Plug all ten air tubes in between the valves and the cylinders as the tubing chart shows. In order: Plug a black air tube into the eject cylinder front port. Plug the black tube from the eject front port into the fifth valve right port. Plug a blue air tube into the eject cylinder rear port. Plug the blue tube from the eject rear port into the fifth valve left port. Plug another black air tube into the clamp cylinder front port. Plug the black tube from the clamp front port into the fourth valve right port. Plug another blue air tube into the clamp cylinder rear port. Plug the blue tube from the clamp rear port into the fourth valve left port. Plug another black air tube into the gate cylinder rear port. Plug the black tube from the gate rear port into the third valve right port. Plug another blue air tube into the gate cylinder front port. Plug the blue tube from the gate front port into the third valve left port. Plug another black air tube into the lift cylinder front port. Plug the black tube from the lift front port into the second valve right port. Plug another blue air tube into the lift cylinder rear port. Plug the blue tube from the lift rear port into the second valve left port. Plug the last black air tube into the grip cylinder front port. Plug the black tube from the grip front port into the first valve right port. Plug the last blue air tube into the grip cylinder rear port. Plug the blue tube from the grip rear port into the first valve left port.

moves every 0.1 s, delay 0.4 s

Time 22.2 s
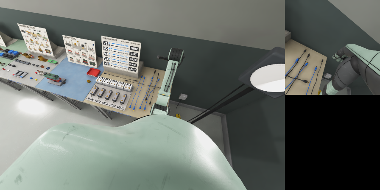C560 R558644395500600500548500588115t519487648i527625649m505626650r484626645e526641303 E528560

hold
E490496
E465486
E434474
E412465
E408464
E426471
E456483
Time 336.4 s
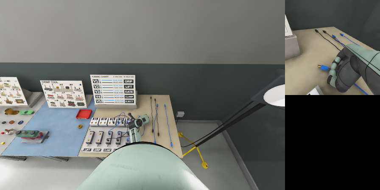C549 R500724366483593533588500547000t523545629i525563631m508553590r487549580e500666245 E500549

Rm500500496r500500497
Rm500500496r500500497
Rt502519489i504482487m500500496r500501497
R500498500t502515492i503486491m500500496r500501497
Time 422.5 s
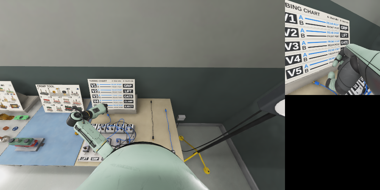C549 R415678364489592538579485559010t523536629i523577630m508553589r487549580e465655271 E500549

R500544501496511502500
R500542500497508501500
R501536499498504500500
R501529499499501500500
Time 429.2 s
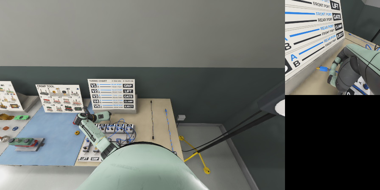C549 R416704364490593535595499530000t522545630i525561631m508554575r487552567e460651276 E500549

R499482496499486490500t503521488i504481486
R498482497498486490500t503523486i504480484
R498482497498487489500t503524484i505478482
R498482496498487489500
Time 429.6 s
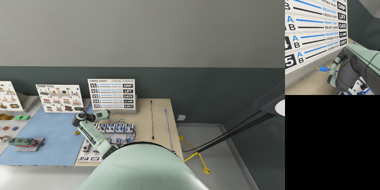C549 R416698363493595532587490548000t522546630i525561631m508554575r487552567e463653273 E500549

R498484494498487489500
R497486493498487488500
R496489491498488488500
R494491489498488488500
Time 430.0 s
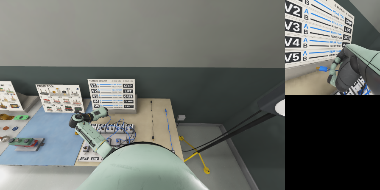C549 R416689361502596528573479565000t523546630i526561631m508554575r487552567e463655271 E500549

R494492488497489487500
R494492488497489487500t502520487i504481485
R494492489497489488500t502516490i503484489m500501498r500501499
R494493489497489487500t501512493i502488492
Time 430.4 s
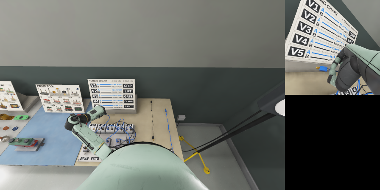C549 R415683358514595526554470579000t523546630i525561631m508554575r487552567e463655268 E500549

R494494488497489487500m500500499
R494494488497489487500m500500501r500500501
R494494488497490487500
R495495488497490486500m500500501
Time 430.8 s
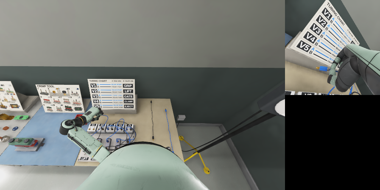C549 R413679352528592526532465588000t523546630i526561631m508554575r487552567e463656266 E500549

R495497489497491486500
R496501491497492486500r500499500
R496504492496492485500
R496506493496493484500
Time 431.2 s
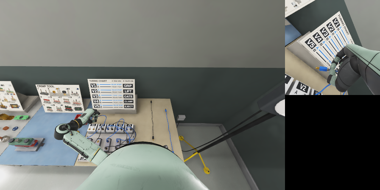C549 R411676347542586528510465593000t523546630i526561632m508555575r487552567e462656263 E500549

R496507493496494485500
R496508493496493485500
R496508493496493485500
R496507493495494485500
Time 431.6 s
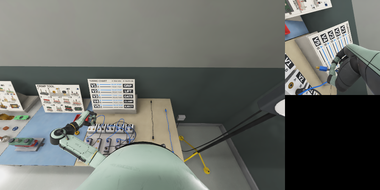C549 R409676343557576530489471595000t523546630i527561632m508554575r487552567e460655261 E500549

R497507493495494485500
R497508494496494485500
R497509494497495486500
R497512495497496489500
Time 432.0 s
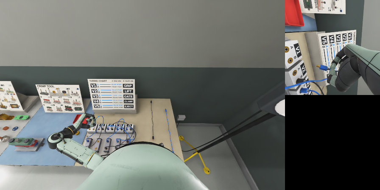C549 R408679340571563532474481595000t523546629i527562632m508554575r487552567e457654260 E500549

R499515496497497492500
R500516498498498495500
R500516500
R500513500500500500500
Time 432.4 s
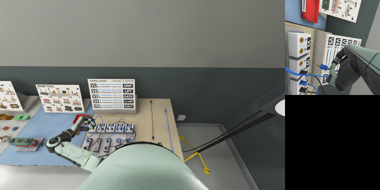C549 R407682337581547535463494593000t523546629i527562632m508554575r487552567e454653260 E500549

R500508500
R500504500
R500501500
hold
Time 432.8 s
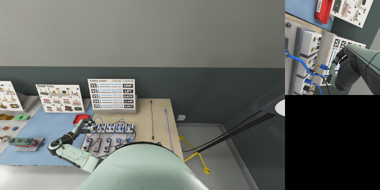C549 R406688336584541537460500591000t523546629i527562632m508554575r487552567e453652260 E500549

hold
R503505503
R505510505
R504510504
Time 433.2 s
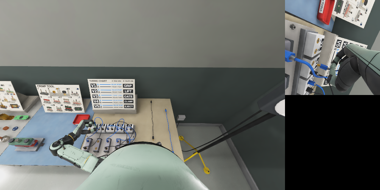C549 R406691336584541537460500592000t523546629i527562632m508554575r487552567e453652260 E500549

R501508502
R500505500
R500504499
R500504500
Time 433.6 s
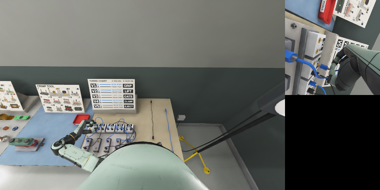C549 R408693337584541537460500592000t523546629i527562632m508554575r487552567e453652260 E500549

R500503500
R500502498
R499502497t501515492i502486490m500500501
R498502496t501517490i502484488
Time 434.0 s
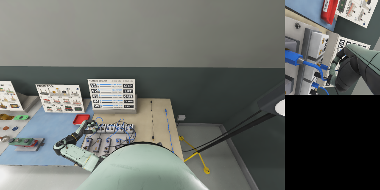C549 R408696338584541537460500592000t523546629i527562632m508554575r487552567e453652260 E500549

R498502497t502519489i503482487
Rt503521487i505480485
R501501499t503523486i505478483
Rt503524485i505478482
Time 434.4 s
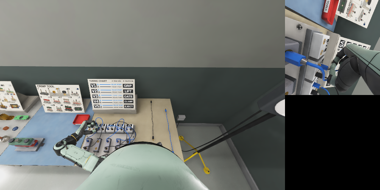C549 R407696337584541537460500592000t523546629i526562632m508554575r487552567e453652260 E500549

hold
hold
R500503500
R500505500
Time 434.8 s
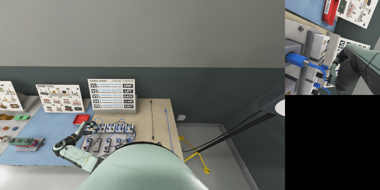C549 R407696336583541537460500592000t523546629i525561632m508554576r487552567e452652260 E500549

R500508500
R501510500
R501510500
R501509500
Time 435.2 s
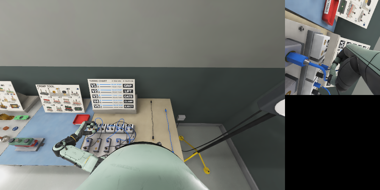C549 R407697336584541537460500592000t523547629i525562631m508554576r487552567e452652260 E500549

R501505500
R501502500
R501500500
R501499500
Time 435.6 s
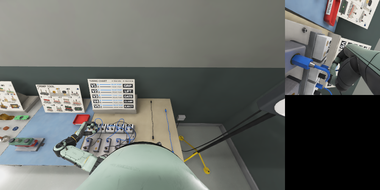C548 R406699337584541537460500592000t523547629i525562631m508554576r487552567e451651261 E500549

hold
R501500500
Rt503522486i505478483
Rt502518489i504482487m500500499r500501499
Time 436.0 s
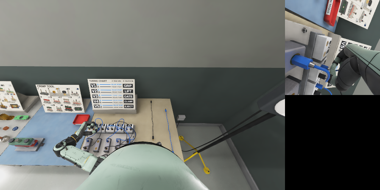C549 R406698336583541537460500592000t523547629i525562631m508554576r487552567e452651260 E500549

Rt502516491i504484489m500500498
Rt501511493i502490492m500499501r500500501
Rt500500497i500503496m500498505r500498506
Rt499491499i498513498m500499510r500496511
Rt499489500i497514499r500498508
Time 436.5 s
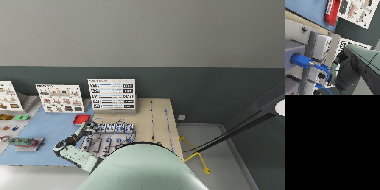C549 R407698336584541537460500592000t523547629i525562632m508554576r487552567e452652260 E500549

Rt499489501i497512501m500500507r500499507
Rt500495501i499504501m500500503r500500504
Rt500499501m500500503
Rt500501500m500500503
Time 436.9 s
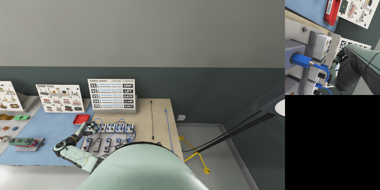C549 R407698336584541537460500592000t523545627i525566629m508553580r487550572e452652260 E500549

hold
hold
R498499499
R496497498
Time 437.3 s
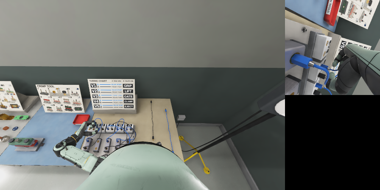C549 R407698336584541537460500592010t522535629i523577631m508553587r487549579e452652260 E500549

R492493496
R488489494
R485482494500500501500
R486476494501500502500
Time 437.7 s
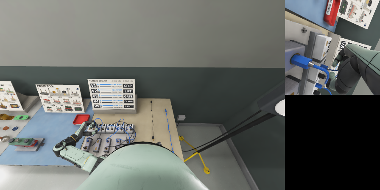C549 R406698336584541537460500592010t522536628i523577631m508553589r487549580e451651260 E500549

R490473495502500506500
R494472497502500510500
R498475499503500513500
R501478501504501515500
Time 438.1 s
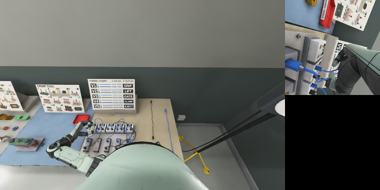C549 R401692333583542537460499591010t522536628i523577631m508553589r487549580e448650260 E500549

R504478502504502516500
R505477504504502517500
R507477505504502517500
R509476506504502517500
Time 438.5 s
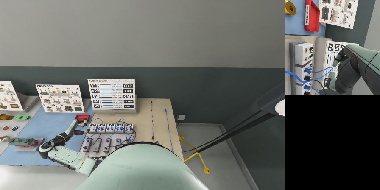C549 R398681332575554539460489591010t522536628i523577631m508553589r487549580e451651258 E500549

R515478509504503517500
R520480511504504516500
R527485513504505516500
R533488515504506516500
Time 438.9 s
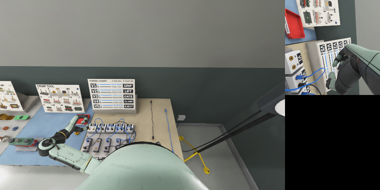C549 R400671334559570540468474591010t522536628i523577631m508553589r487549580e457655257 E500549

R537489517503508515500
R539490518503509515500
R541492519504509514500
R544495519504509513500
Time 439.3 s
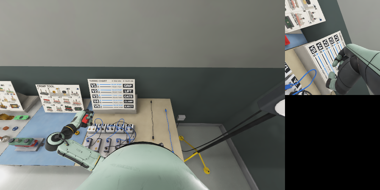C549 R409664339542581542482462591010t522536628i523577631m508553589r487549580e466659257 E500549

R547499517503510513500
R549501517503511512500
R550503516503512511500
R550504515503513510500
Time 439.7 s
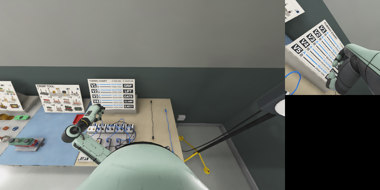C549 R426660347527587541504456590010t522536628i523577631m508553589r487549580e477662256 E500549

R549505516503514510500
R549505517503514510500
R547507519503514509500
R545510522503514509500
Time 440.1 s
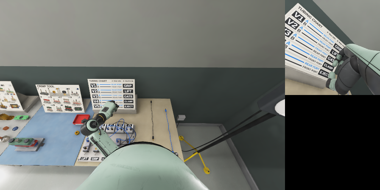C549 R448661355517590541527456585009t522536628i523577631m508553589r487549580e488664254 E500549

R541514527502514508500
R539517530501515508500
R538516532501514508500
R538516533501514507500
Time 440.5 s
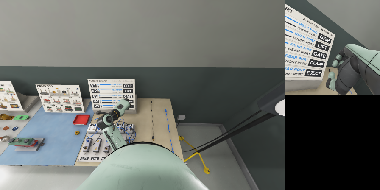C549 R469663363511590541551459575009t522536628i523577631m508553589r487549580e494665252 E500549

R538516533501514507500
R538517532501513508500
R537518532501513508500
R537517533502513508500
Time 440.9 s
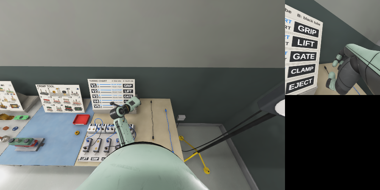C549 R487670376508591540571467562009t522536628i523577631m508553589r487549580e494665257 E500549

R537517533501512508500
R537517532501512508500
R536518531500512508500
R533521529499511508500
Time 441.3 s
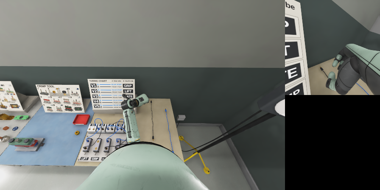C549 R504678390504591540586476545009t522536628i523577631m508553589r487549580e495662268 E500549

R526526524499510507500
R519532517498508506500
R511537510497506505500
R504539504498503504500
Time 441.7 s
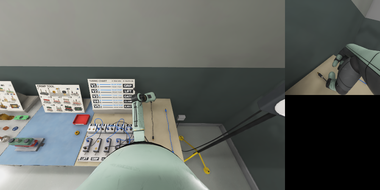C549 R520686404499591540595488529009t522536628i523577631m508553589r487549580e498658282 E500549

R500536501499501502500
R499530500
R499521500
R499513500
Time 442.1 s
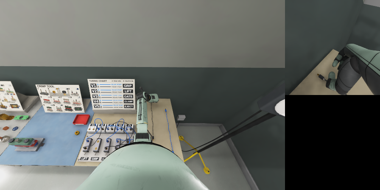C549 R527701410494592538598499518009t522536628i523577631m508553589r487549580e501653293 E500549

R499506500
hold
hold
R498506501499501500500
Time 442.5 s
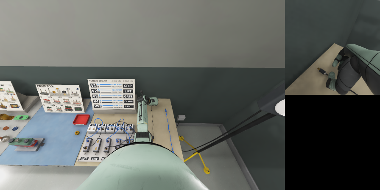C549 R527713410494593537598500518009t522536628i523577631m508553589r487549580e501652294 E500549

R497512503499502500500
R498516504500502500500
R498517504500502500500
R498515502
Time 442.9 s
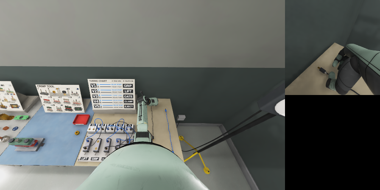C549 R527714410494593537598500517009t522536628i523577631m508553589r487549580e501652294 E500549

R500511500
R500507500
R500504500
hold
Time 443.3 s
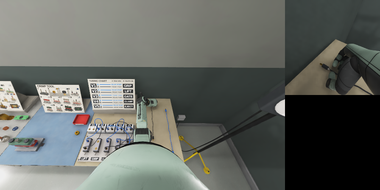C549 R526722412495593537599500515009t522536628i523577631m508553589r487549580e500649298 E500549

R500502499
hold
Rt500500501
Ri500498500
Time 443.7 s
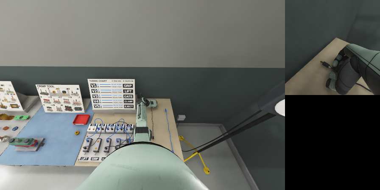C549 R526724412495593537599500514009t522536628i523577631m508553589r487549580e500648300 E500549

Rt500504500i501495500
hold
Ri501495500
Ri500495500
Ri500495500
Rt499502501i500495500
R500501500t500503501i501495500
